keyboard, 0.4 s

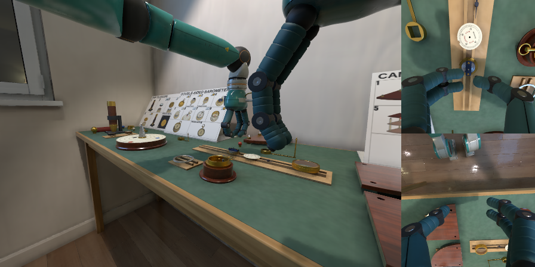R 104 22 111, 0 100 0, -74 0 67, 63, tips 0 -40 145, 12 39 146, -12 39 147. L 110 92 472, -1 100 0, -68 -1 -73, 14, tips 0 16 129, 12 -14 130, -12 -15 130. Base. Camera 155, 0 17 99, 100 0 0

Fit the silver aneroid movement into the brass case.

L> a2 f28 w1
